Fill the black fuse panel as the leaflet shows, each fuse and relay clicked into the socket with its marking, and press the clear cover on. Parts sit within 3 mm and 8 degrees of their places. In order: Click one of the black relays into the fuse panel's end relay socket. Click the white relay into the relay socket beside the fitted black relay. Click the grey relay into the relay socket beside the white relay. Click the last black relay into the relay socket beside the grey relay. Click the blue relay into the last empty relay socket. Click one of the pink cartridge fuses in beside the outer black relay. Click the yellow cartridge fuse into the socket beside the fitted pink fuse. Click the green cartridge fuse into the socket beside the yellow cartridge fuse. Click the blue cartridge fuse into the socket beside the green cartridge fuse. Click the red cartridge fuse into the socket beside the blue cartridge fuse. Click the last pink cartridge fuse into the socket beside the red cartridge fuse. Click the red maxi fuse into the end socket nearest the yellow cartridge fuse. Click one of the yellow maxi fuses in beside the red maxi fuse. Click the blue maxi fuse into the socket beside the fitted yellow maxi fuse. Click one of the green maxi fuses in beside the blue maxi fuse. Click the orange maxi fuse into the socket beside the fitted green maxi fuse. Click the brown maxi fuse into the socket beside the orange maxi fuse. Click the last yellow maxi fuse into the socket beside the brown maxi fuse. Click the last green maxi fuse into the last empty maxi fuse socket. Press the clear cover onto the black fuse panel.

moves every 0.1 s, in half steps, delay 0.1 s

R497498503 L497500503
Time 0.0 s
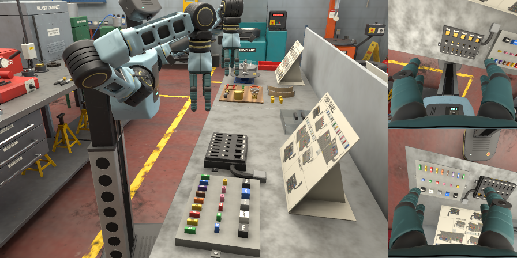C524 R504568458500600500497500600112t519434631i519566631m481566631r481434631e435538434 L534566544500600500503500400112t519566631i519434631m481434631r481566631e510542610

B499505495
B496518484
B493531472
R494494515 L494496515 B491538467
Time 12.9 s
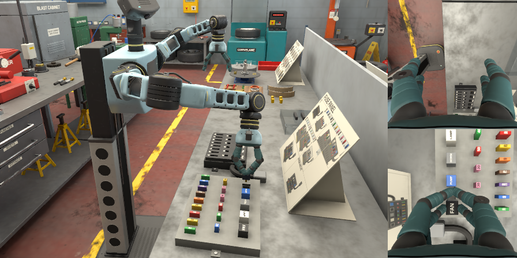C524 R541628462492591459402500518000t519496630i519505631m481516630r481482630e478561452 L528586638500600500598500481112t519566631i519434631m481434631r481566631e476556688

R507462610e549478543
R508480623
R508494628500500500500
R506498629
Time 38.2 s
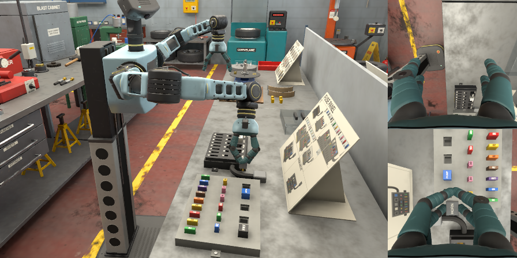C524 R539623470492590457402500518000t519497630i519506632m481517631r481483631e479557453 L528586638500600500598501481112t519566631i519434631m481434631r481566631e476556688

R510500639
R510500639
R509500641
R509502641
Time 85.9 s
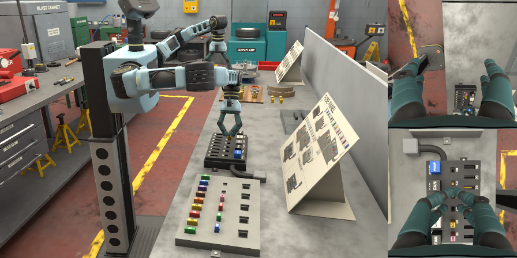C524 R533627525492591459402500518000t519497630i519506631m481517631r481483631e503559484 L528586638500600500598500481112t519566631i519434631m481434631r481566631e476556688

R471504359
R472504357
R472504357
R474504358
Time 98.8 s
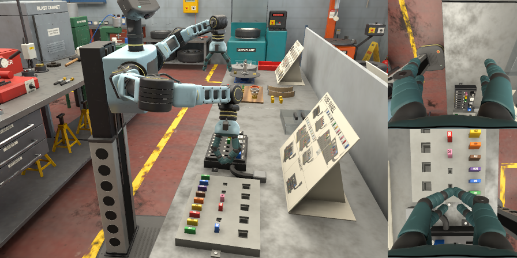C524 R525628473492591459402499519000t519497630i519506632m481517631r481483631e473561449 L528586638500600500598500481112t519566631i519434631m481434631r481566631e476556688

R474504367
R474502367
R473502366
R473502366
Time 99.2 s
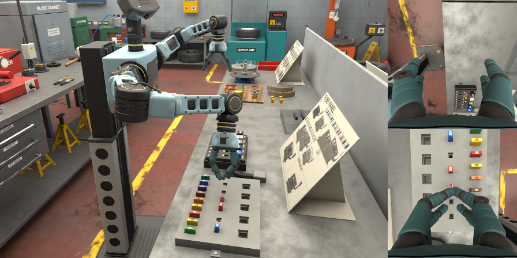C524 R521628450492591459402499519000t519497630i519506632m481517631r481483631e458565442 L528586638500600500598500481112t519566631i519434631m481434631r481566631e476556688

R473504366
R474504367
R474508367
R475514372
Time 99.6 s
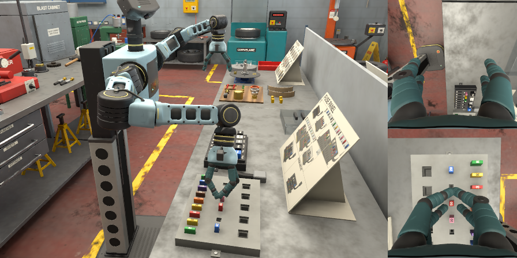C524 R517629428491591459402499519000t519497630i519506632m481517631r481483631e447569440 L528586638500600500598500481112t519566631i519434631m481434631r481566631e476556688

R478524390
R483534414
R490538448
R493538475
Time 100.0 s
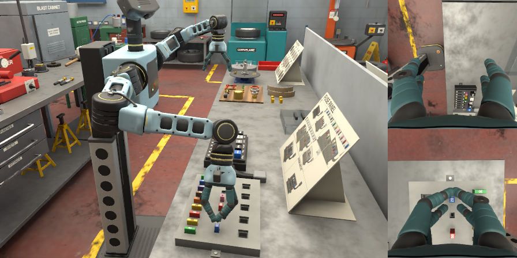C524 R514634410491591459402499519000t519497630i519506632m481517631r481483631e444570440 L528586638500600500598500481112t519566631i519434631m481434631r481566631e476556688

R497530492
R498520499
R497512501
R497506501
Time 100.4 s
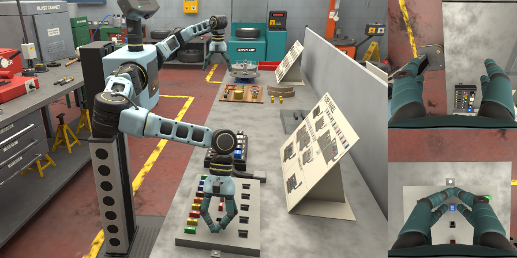C524 R514639408491591458402499519000t519497630i519506632m481517631r481483631e444571440 L528586638500600500598500481112t519566631i519434631m481434631r481566631e476556688

hold
hold
R497500501
hold
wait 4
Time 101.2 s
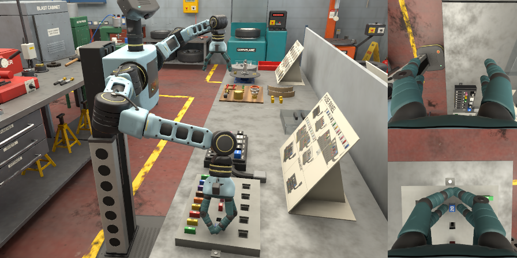C524 R514640408492590458402499519000t519497630i519506632m481517631r481483631e444571440 L528586638500600500598500481112t519566631i519434631m481434631r481566631e476556688

R498498504
hold
hold
R499498502
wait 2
Rt500499501i500495498m500495500r500504501
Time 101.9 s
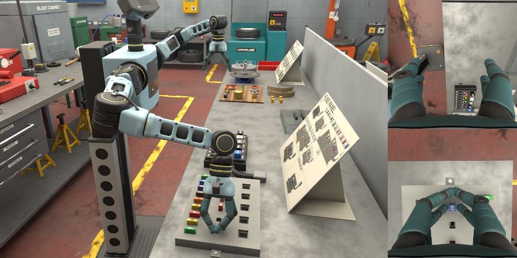C524 R514640408492590458402499519000t519497630i519506632m481517631r481483631e445571440 L528586638500600500598500481112t519566631i519434631m481434631r481566631e476556688

Ri500498499
Rm500495500r500504500
Rm500494500r500506500
Rt500504498i500493497m500495498r500505498
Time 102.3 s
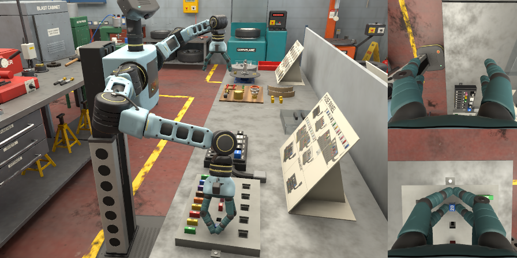C524 R514640408492590458402499519000t519495632i519508632m481513632r481486631e445571440 L528586638500600500598500481112t519566631i519434631m481434631r481566631e476556688

Rt500512493i500479489m500482491r500518491
Rt500522487i500466477m500469480r500532480
Rt500527480i500458464m500460469r500540469
R497488501t500527481
R497468501t500526482r500539470
R499444508
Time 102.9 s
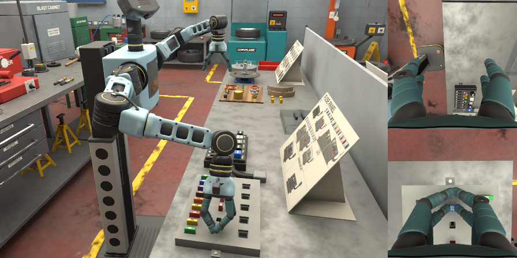C524 R514639408492590458402499519000t519498629i519506632m481510631r481489630e444571440 L528586638500600500598500481112t519566631i519434631m481434631r481566631e476556688

R502422520
R506422546
R513436582
R517458612
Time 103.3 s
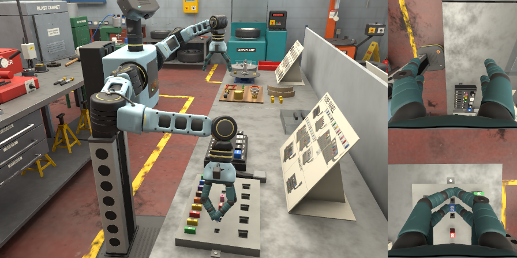C524 R514628411492591458402500518000t519498629i519506632m481510631r481489630e443570440 L528586638500600500598500481112t519566631i519434631m481434631r481566631e476556688

R521478629
R520492635
R521498638
R521500639e564478512
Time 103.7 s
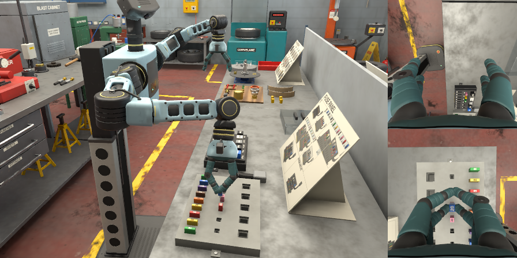C524 R518623431492590458402500518000t519498629i519506632m481510631r481489630e447569440 L528586638500600500598501481112t519566631i519434631m481434631r481566631e476556688

R521500639e572480514
R521498639e584476523
R521500639
R521500638
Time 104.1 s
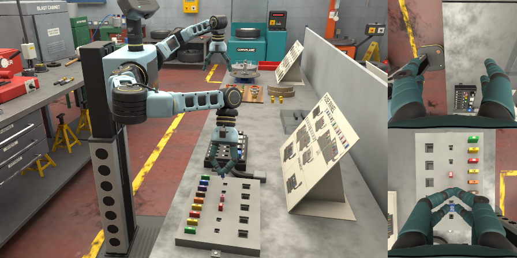C524 R521623455492590458402500518000t519498629i519506632m481510631r481489630e459566442 L528586638500600500598500481112t519566631i519434631m481434631r481566631e476556688

R521500638
R521500639
R521500639
R519500639
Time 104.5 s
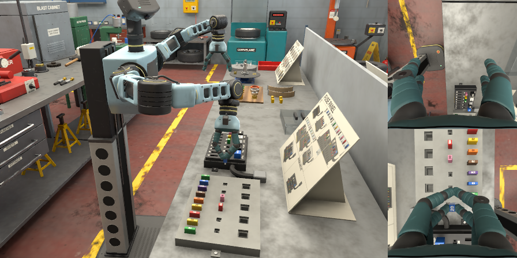C524 R525623478492590457402500518000t519498629i519506632m481510631r481489630e475563449 L528586638500600500598500481112t519566631i519434631m481434631r481566631e476556688

R521500639e593482582
R521502639e589474593
R521504639e583480601
R517512627e571498598
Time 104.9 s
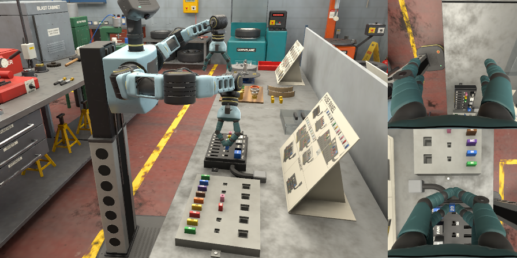C524 R529623501492590457402499518000t519498629i519506632m481510631r481489630e491560463 L528586638500600500598500481112t519566631i519434631m481434631r481566631e476556688

R514522608e556508587
R510532578
R504538545
R500536520
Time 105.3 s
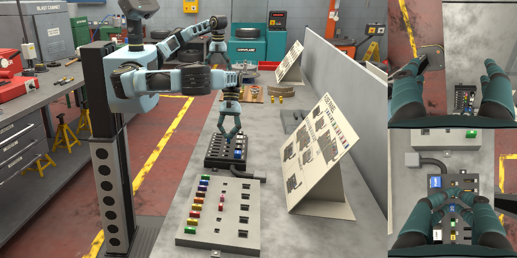C524 R532626521491590457402499519000t519498629i519506632m481510631r481489630e501560478 L528586638500600500598500481112t519566631i519434631m481434631r481566631e476556688

R498526504
R498518499
R498510499
hold
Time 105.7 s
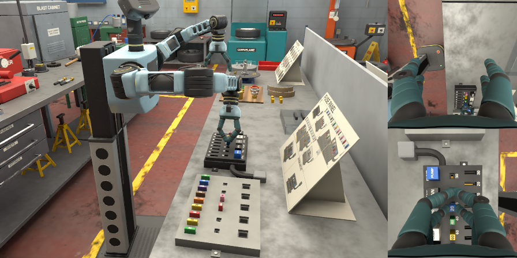C524 R532631523491590458402499519000t519498629i519506632m481510631r481489630e502562480 L528586638500600500598500481112t519566631i519434631m481434631r481566631e476556688

R498502499
hold
hold
hold
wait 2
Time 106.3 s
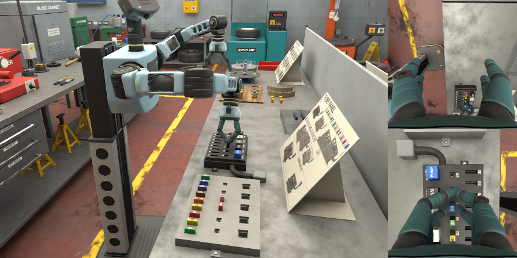C524 R532632523492590458402499519000t519498629i519506632m481510631r481489630e503563480 L528586638500600500598500481112t519566631i519434631m481434631r481566631e476556688

R497500497
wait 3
R496502498
hold
R496506498
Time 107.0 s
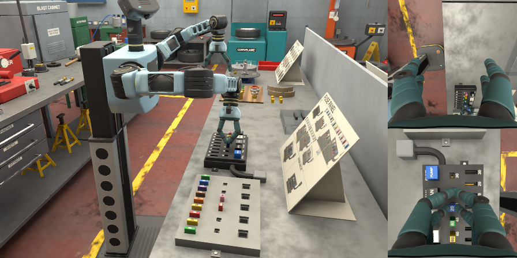C524 R532632523492590458402500519000t519498629i519506632m481510631r481489630e502563480 L528586638500600500598500481112t519566631i519434631m481434631r481566631e476556688

R499508497
R499512497
R498516499
R496518498
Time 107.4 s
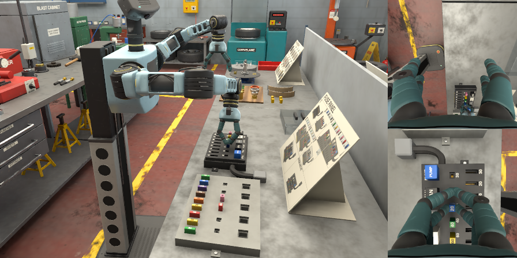C524 R532634523492590458402499519000t519498629i519506632m481510631r481489630e503563480 L528586638500600500598500481112t519566631i519434631m481434631r481566631e476556688

R497520497
R497518497
hold
R497504497
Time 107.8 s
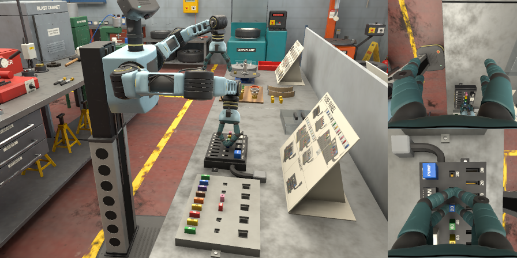C524 R532636523492591458402500519000t519498629i519506632m481510630r481489630e503565481 L528586638500600500598500481112t519566631i519434631m481434631r481566631e476556688

R497498497m500462470
hold
R499498497
hold
hold
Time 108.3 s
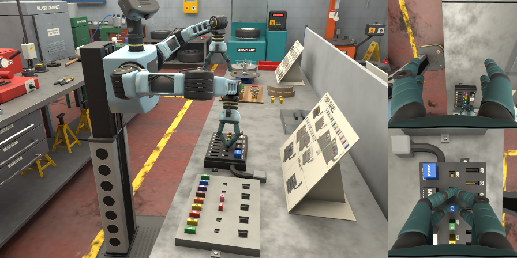C524 R532635523492591458402499519000t519498629i519506632m481510630r481489630e503564480 L529586638500600500598501481112t519566631i519434631m481434631r481566631e476556688

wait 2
Rt500524485m500495496r500505496
Rm500507499r500493499
hold
Rm500507498r500493498
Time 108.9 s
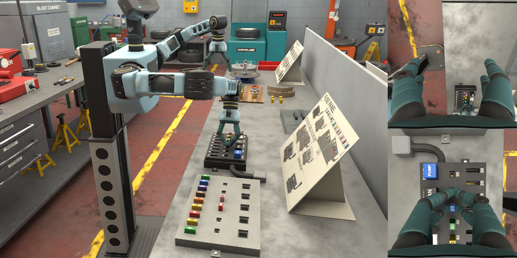C524 R532635523492590458402499519000t519497630i519506632m481513630r481487630e503564481 L528586638500600500598500481112t519566631i519434631m481434631r481566631e476556688

Rm500505500r500496500
Rm500501501r500499501
Rm500498502r500503503
Rr500507501
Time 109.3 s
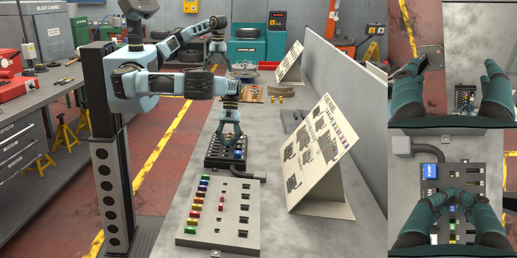C524 R532635523492590458402500519000t519497630i519506632m481519629r481482629e503564480 L528586638500600500598500481112t519566631i519434631m481434631r481566631e476556688

Rr500506502
Rr500500501
Rr500496500
Rr500493499
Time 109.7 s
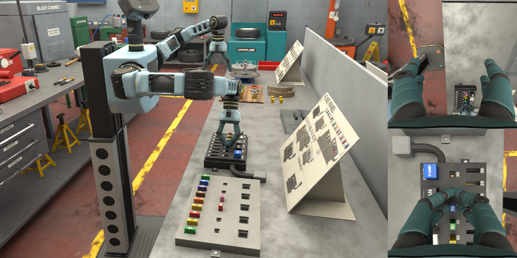C524 R532635523492590458402500519000t519497630i519506632m481517631r481487631e503564480 L529586638500600500598500481112t519566631i519434631m481434631r481566631e476556688

Rr500497499
Rr500498500
R498492499r500499501
R498476499
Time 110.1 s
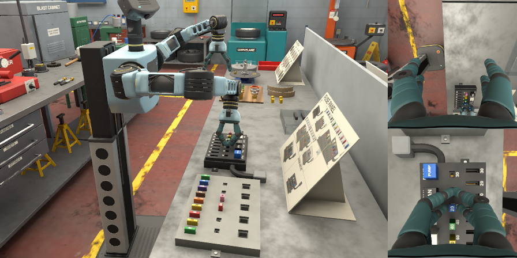C524 R532635523492590458402500519000t519497630i519506632m481516631r481483630e503564480 L528586638500600500598500481112t519566631i519434631m481434631r481566631e476556688

R495462487
R491454466r500501500
R487458434
R482472401
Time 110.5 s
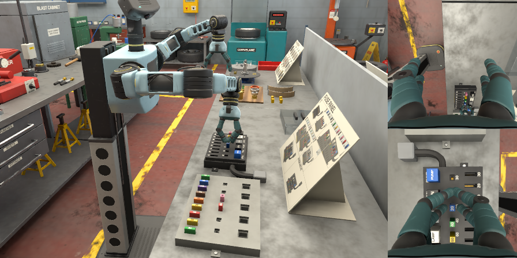C524 R532629520492591458402500518000t519497630i519506632m481516631r481482631e500561475 L528586638500600500598500481112t519566631i519434631m481434631r481566631e476556688

R479488378
R476500368
R476504363
R474504363
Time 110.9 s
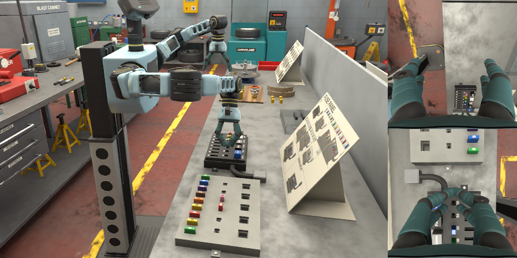C524 R529627503492591459402500518000t519497630i519506632m481516631r481483631e491560463 L528586638500600500598500481112t519566631i519434631m481434631r481566631e476556688

R473504364
R473504364e411506440
R475504365
R476504363
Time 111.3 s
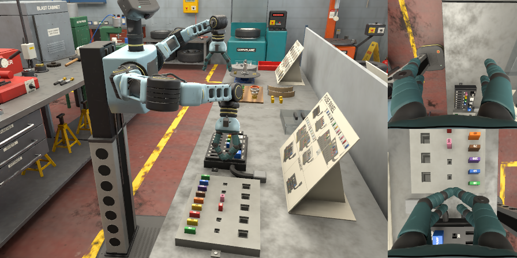C524 R526628479492591459402500519000t519497630i519506632m481516631r481483631e476562450 L528586638500600500598500481112t519566631i519434631m481434631r481566631e476556688

R476506363
R474506363
R474508363
R475510365
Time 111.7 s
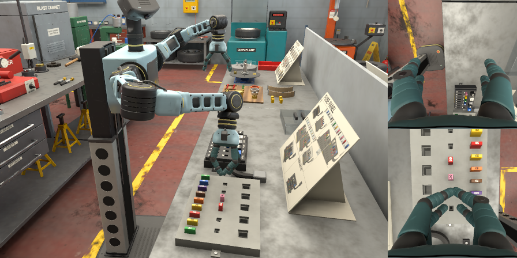C524 R522629456492591459402499519000t519497630i519506632m481516631r481483631e460565443 L528586638500600500598500481112t519566631i519434631m481434631r481566631e476556688

R477518377
R481530398
R485538428
R491540459
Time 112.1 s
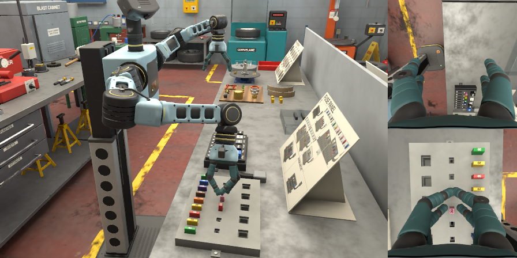C524 R519632435492591459402499519000t519497630i519506632m481516631r481483631e450569440 L528586638500600500598500481112t519566631i519434631m481434631r481566631e476556688

R496536483
R497526497
R498516499
R497508501
